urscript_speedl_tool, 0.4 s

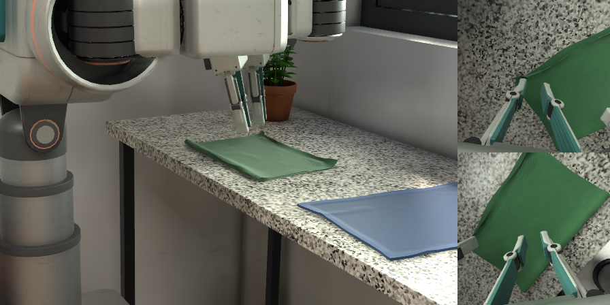R 39 365 1578, 23 97 4, -17 8 -98, 27. L 82 381 1726, 13 99 2, -17 4 -98, 28. Camera 443, 1 26 96, 100 -3 0

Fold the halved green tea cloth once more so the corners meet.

speedl(in_tool([-0.116, -0.084, -0.015, 0.12, 0.13, -0.70]), a=5) # right
rq_move(206) # right
speedl(in_tool([-0.023, -0.016, -0.004, 0.08, 0.06, -0.68]), a=5) # left
rq_move(205) # left
